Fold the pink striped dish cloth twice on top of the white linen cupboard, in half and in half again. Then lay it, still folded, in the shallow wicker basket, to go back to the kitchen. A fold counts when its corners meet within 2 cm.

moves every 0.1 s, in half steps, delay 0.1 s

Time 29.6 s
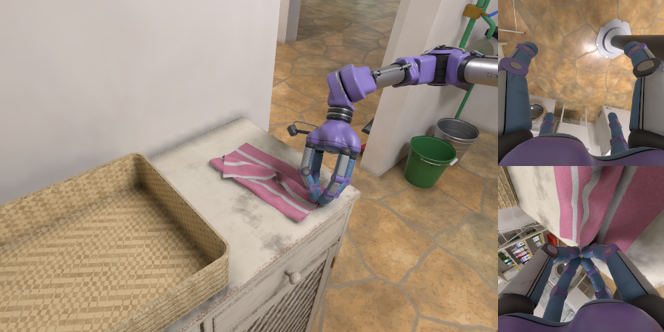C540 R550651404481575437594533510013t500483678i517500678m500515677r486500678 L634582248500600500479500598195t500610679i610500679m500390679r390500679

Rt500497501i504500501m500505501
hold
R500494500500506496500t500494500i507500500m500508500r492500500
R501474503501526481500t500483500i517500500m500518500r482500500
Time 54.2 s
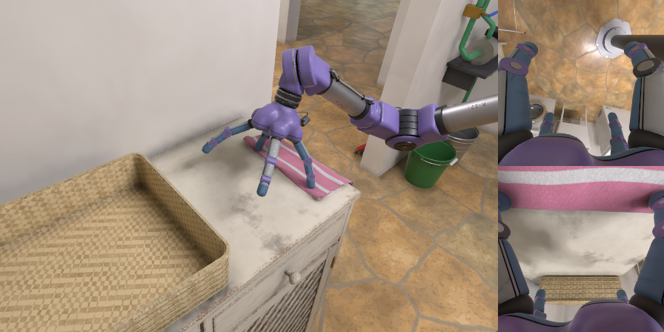C540 R513649422469591471499469405195t500363658i638500662m500638662r363500662 L634582248500600500479500598195t500610679i610500679m500390679r390500679

R454498453498502506500t500500501
R460498459498502506500
R465498463498500506500
R476500474
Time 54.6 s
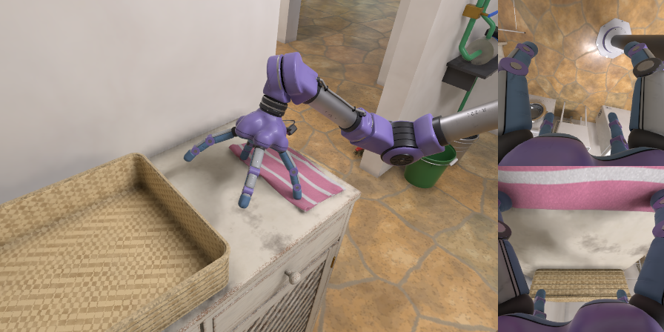C540 R503648412467589470499468405195t500363659i640500661m500638662r363500662 L634582248500600500479500598195t500610679i610500679m500390679r390500679

Rt500501501i499501501
Ri498501501
Rt500501500
hold
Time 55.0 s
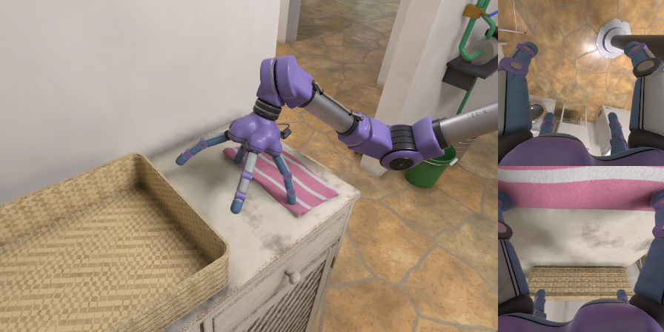C540 R499648407466589469500467405195t500363659i639500661m500638662r363500662 L634582248500600500479500598195t500610679i610500679m500390679r390500679

R498502499
hold
R500494500
R500482500i499499500
R503464503i500499500
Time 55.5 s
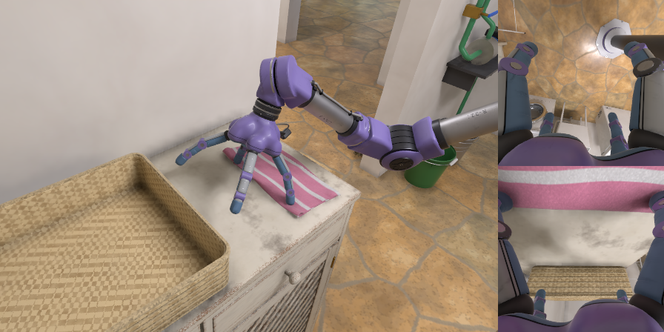C540 R499648407466589469500467406195t500364659i638501662m500638662r363500662 L634582248500600500479500598195t500610679i610500679m500390679r390500679

R510446508
R511454511i502500499
R505476504
R500496500500500500500
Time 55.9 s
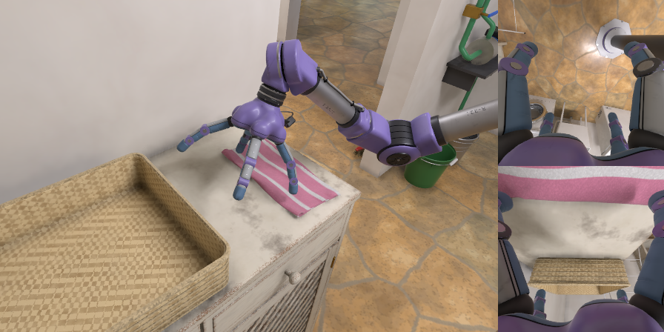C540 R500638408465588469500467406195t500364659i638500662m500638662r363500662 L634582248500600500479500598195t500610679i610500679m500390679r390500679

hold
hold
Rt500501501i498500501m500498501r501500501
Rt500508508i491500507m500491507r508500506
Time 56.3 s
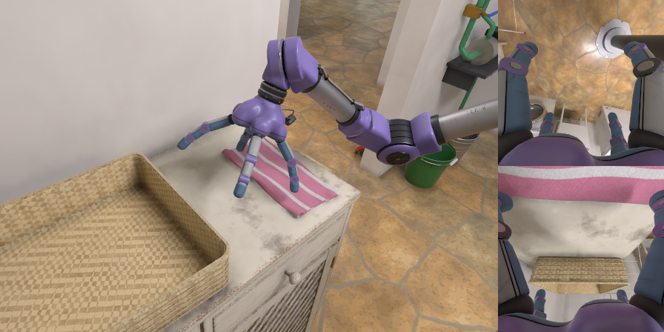C540 R500638408465588469500467406195t500364659i638500661m500638662r363500662 L634582248500600500479500598195t500610679i610500679m500390679r390500679

Rt500519514i481500512m500481512r518500512
Rt500523517i476500515m500476515r524500515
Rt500519512i480500511m500480511r520500511
Rt500510506
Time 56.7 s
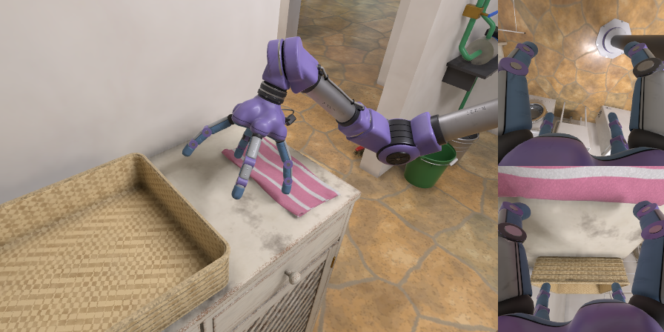C540 R500638408465588469500467406195t500384675i618500675m500618675r382500675 L634582248500600500479500598195t500610679i610500679m500390679r390500679

Rt500503502
Rr502500501
Rt500501500i497500501m500498501r503500501
R505498504t500512500i487500501m500487501r513500501
R513498511m500488500r512500500
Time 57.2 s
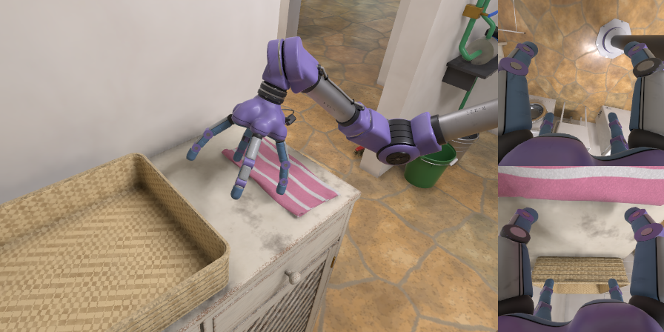C540 R500638408465588469500467406195t500391679i610500679m500610679r390500679 L634582248500600500479500598195t500610679i610500679m500390679r390500679

R519496518501500498500t500510499i489500499m500490499r511500499
R520496520t500506499i490500499m500490499r510500499
R519496518501500496500t500505500i489500500m500489500r511500500
R519496518503500497500t500505500i488500500m500488500r512500500
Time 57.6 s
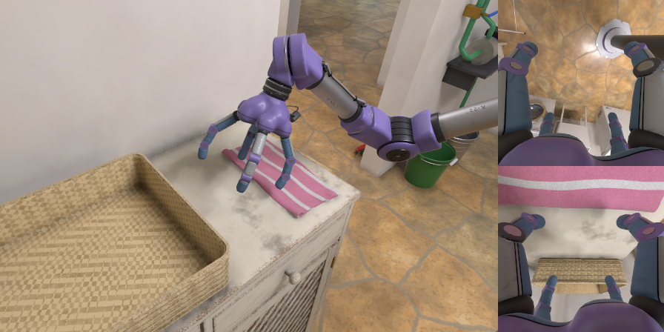C540 R504637412465589470499467405171t500405679i594500679m500595679r406500679 L634582248500600500479500598195t500610679i610500679m500390679r390500679

R520496516503500497500t500507500i488500500m500488500r512500500
R519498518t500508500i488500500m500488500r512500500
R519496518501500496500t500508500i488500500m500488500r512500500
R519496518t500509500i488500500m500488500r512500500
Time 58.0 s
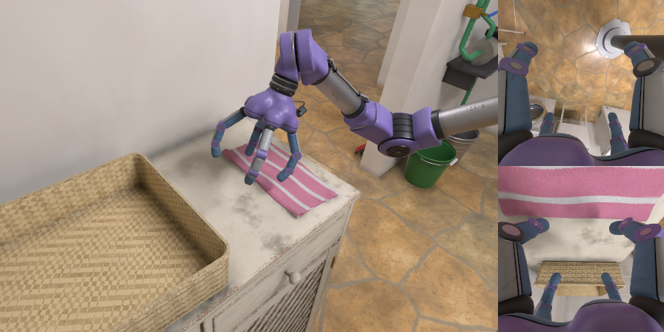C540 R508636415466590471498469405147t500413679i579500679m500580679r421500679 L634582248500600500479500598195t500610679i610500679m500390679r390500679

R519496518501502496500t500509500i488500500m500488500r512500500
R519496518501502496500t500509500i488500500m500488500r512500500
R519496518503500497500t500509500i488500500m500488500r512500500
R519496518503500497500t500512500i488500500m500488500r512500500
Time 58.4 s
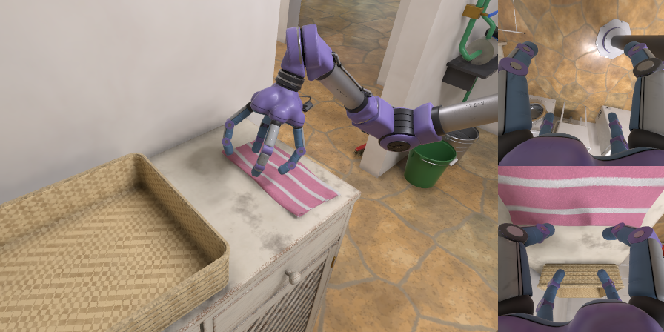C540 R512636419468591473497470405125t500423679i567500679m500567679r433500679 L634582248500600500479500598195t500610679i610500679m500390679r390500679

R519496518501500496500t500512500i495500500m500495500r505500500
R518496520501500496500t500512500i495500500m500495500r505500500
R519496518503500497500t500512500i497500500m500496500r503500500
R519496518503500497500t500503500i492500499m500492499r507500499
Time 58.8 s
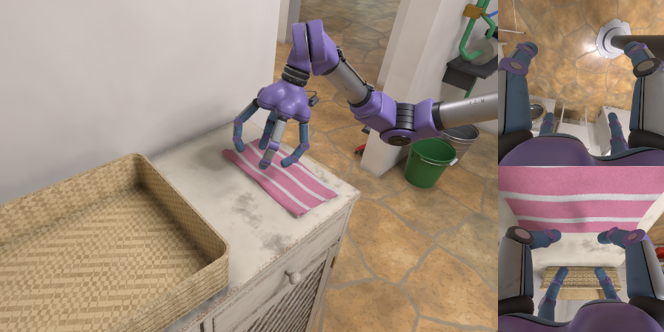C540 R516635423470592475496472404097t500439679i555500679m500556679r445500679 L634582248500600500479500598195t500610679i610500679m500390679r390500679

R519496518t500514496i476500493m500476493r523500493
R519498518501500496500t500506498i492500498m500493498r507500498
R519496518501500496500t500515496i485500495m500485495r515500495
R519496518501500496500t500496502i514500504m500513504r487500504
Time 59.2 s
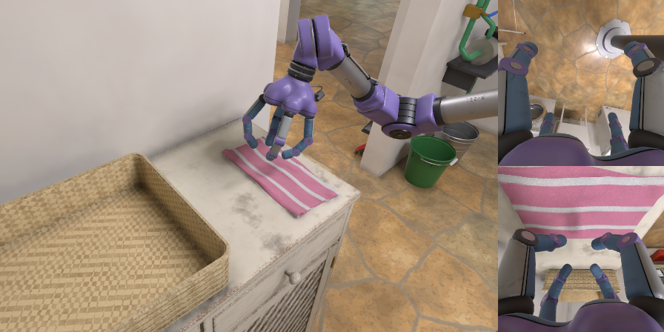C540 R520634427471593476495474404067t500452676i538500675m500539675r461500675 L634582248500600500479500598195t500610679i610500679m500390679r390500679

R519496518501500496500
R519496518503500497500t500492503
R519496518503500497500m500506501
R519496518
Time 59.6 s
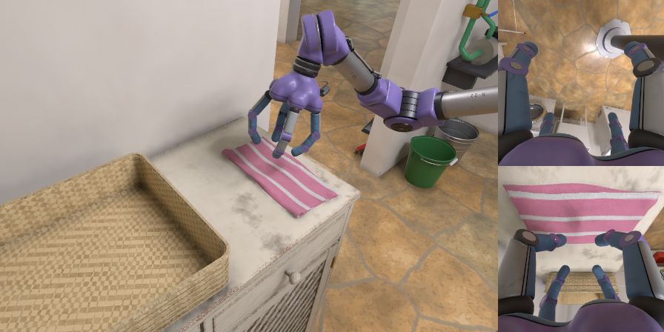C540 R524633431473594478495476403082t500449678i550500679m500550679r450500679 L634582248500600500479500598195t500610679i610500679m500390679r390500679

R519496518501502498500
R519498518
R514498514501500498500
R508498507
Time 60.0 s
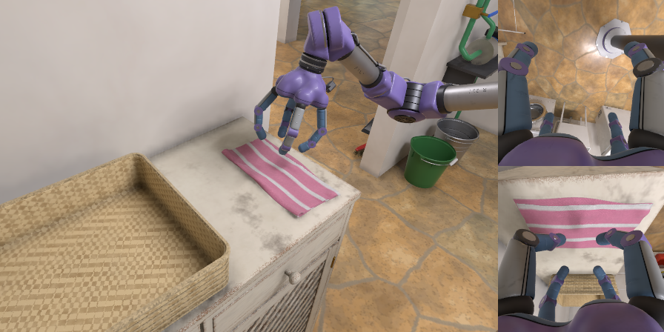C540 R528632434474594479493477403085t500448679i552500679m500552679r448500679 L634582248500600500479500598195t500610679i610500679m500390679r390500679

hold
R500500500
hold
hold
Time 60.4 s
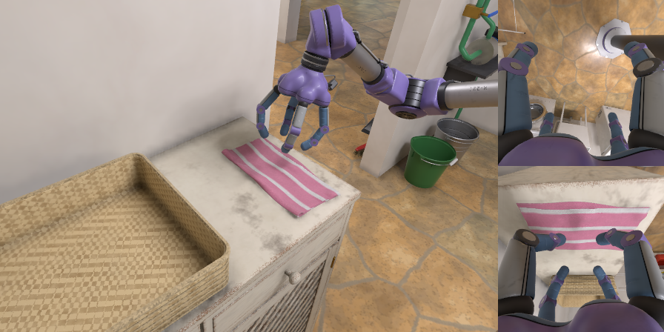C540 R530632435475595479494477403085t500448679i552500679m500552679r448500679 L634582248500600500479500598195t500610679i610500679m500390679r390500679

R484524485499500502500
R468546471
R462556464497502503500
R467554468496502505500
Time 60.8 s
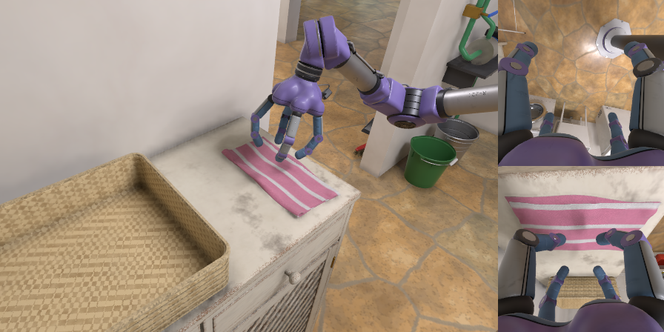C540 R525638431474594479494476403085t500448679i552500679m500552679r448500679 L634582248500600500479500598195t500610679i610500679m500390679r390500679

R477548476496502505500
R485544484496502505500
R492538493498502506500
R499532497498502506500
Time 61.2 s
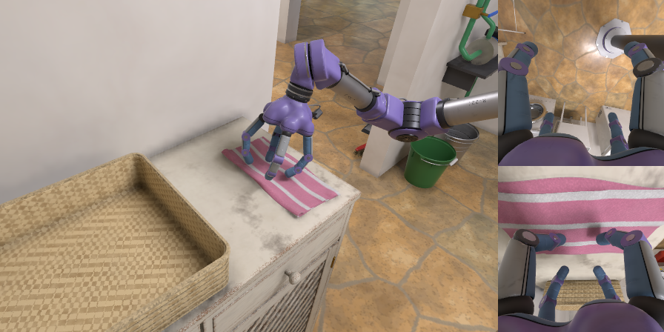C540 R521648427471593476493473404085t500448679i552500679m500552679r448500679 L634582248500600500479500598195t500610679i610500679m500390679r390500679

R500518500
R500506500
hold
hold
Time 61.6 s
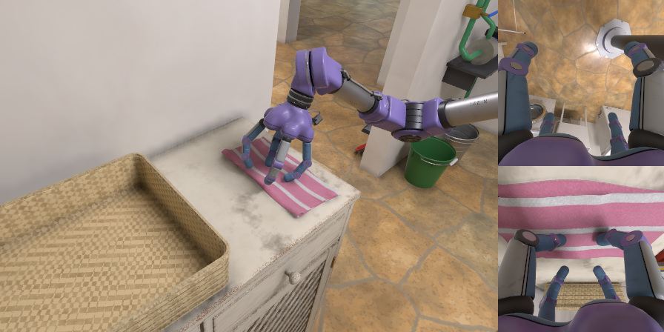C540 R521651427469592476493473404083t500449678i551501679m500552679r448500679 L634582248500600500479500598195t500610679i610500679m500390679r390500679

R499506502t500504500i496499500m500495500r505500500
R501506503
R503506503i496499500m500495500r505500500
R503506503t500503501i496499501m500495500r505500500
R505506504t500503501i496499501m500495500r505500500
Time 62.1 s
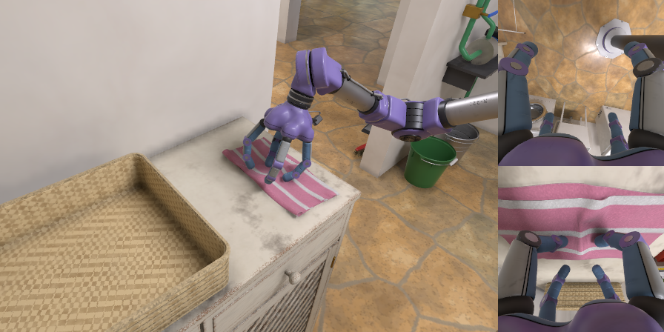C540 R521651427469592476493473404075t500453678i547501678m500548679r453500679 L634582248500600500479500598195t500610679i610500679m500390679r390500679

R505506504t500503501i496499501m500495500r505500500
R505506504t500504500i495499500m500495500r505500500
R503506503t500504500i495499500m500495500r505500500
R503506503t500504500i495499500m500495500r505500500
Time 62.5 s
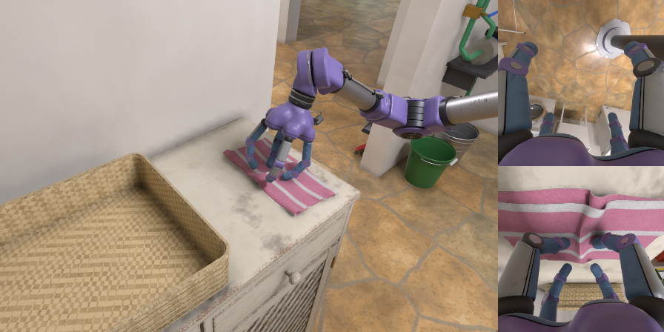C540 R522652428469592476493473404063t500459678i541501679m500542679r458500679 L634582248500600500479500598195t500610679i610500679m500390679r390500679

R505506504t500503501i496499500m500495500r505500500
R505506504t500503501i496499500m500495500r505500500
R506506502t500503501i496499501m500495500r505500500
R504506501t500503501m500495500r505500500
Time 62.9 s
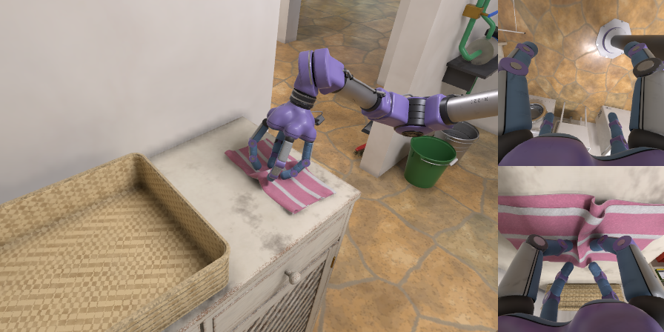C540 R523652429469592476493473404051t500466678i535501678m500536679r464500679 L634582248500600500479500598195t500610679i610500679m500390679r390500679

R505506504t500503501i496499501m500495500r505500500
R505508504t500503501i496499500m500495500r505500500
R505508504t500504501i496499500m500495500r505500500
R503506503t500503501i496499501m500494500r505500500
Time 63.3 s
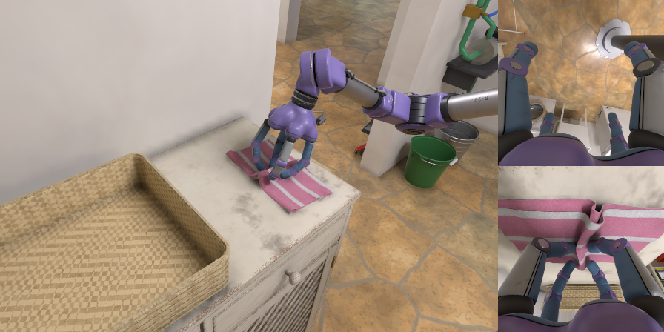C540 R524653429469592476493473404039t500472678i529501678m500530679r470500679 L634582248500600500479500598195t500610679i610500679m500390679r390500679

R503506503t500503501i496499501m500494500r505500500
R505508504t500504501i496499501m500494500r506500500
R505508504t500504501i496499501m500494500r506500500
R505508504t500503501i496499501m500494500r506500500
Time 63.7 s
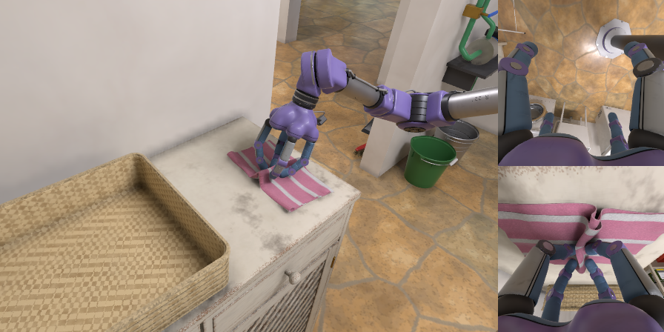C540 R524653430469592476493473404027t500478678i523501679m500525679r475500679 L634582248500600500479500598195t500610679i610500679m500390679r390500679

Rt500503501i496499501m500494500r506500500
R504506501t500503501i496498501m500494500r506500500
R504506501t500503501i496498500m500493499r506500499
Rt500503501i495498500m500493499r507500499
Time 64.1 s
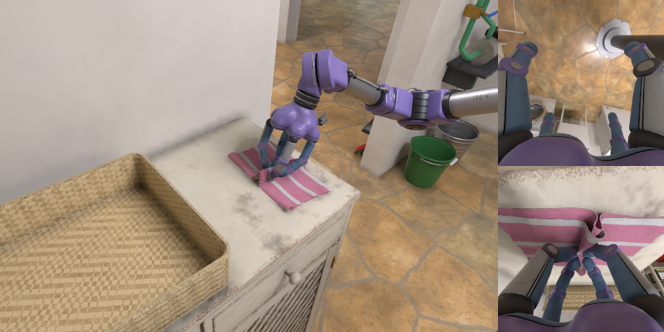C540 R525653431469592476493473404012t500486678i516502679m500517680r483500680 L634582248500600500479500598195t500610679i610500679m500390679r390500679

Rt500504500i495498500m500493499r506500499
Rt500504500i494498500m500493499r506500499
Rt500500499i499498499m499492499r508500499
Rm499490500r509500499
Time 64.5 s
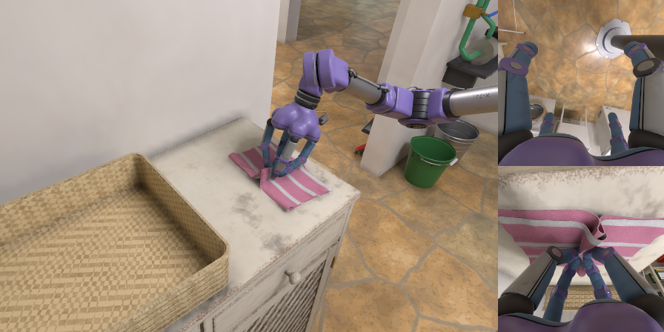C540 R526653431469592476493473404006t500488680i513503680m501514681r486500681 L634582248500600500479500598195t500610679i610500679m500390679r390500679

Rt500500499m499495497r510501499
Rt500505498i492497497m499490493r509501494
R500498500t500511495i483498492m499481486r518502487
R500480500t500521488i469498480m498466475r531502475
